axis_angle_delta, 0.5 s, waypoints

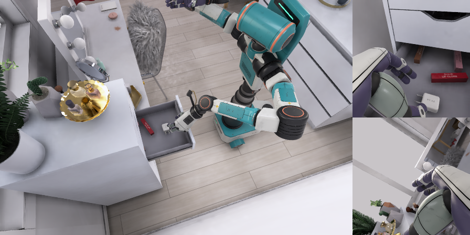R 460 -146 498, 77 62 13, 63 -77 -8, 93, tips 15 -10 122, 21 103 119, 4 105 123, -13 105 119, -28 101 98. L 605 206 120, 34 -45 -83, -79 -61 0, 46, tips 15 -17 122, 24 -78 123, 6 -78 123, -9 -31 78, -18 -33 70. Camera 705 625 1018, -12 -44 -89, -95 30 -2

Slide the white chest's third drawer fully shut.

right position: 0.0 0.0 0.0; rotation: 0.16 0.63 -0.76 0.1
left position: -10.6 2.6 -0.9; rotation: 0.45 0.45 0.77 10.2; thumb: 0.0 0.0 0.0; index: 0.0 0.1 0.0; middle: 0.0 -0.1 0.0; ring: 0.0 0.1 -0.1; little: 0.0 0.0 0.0
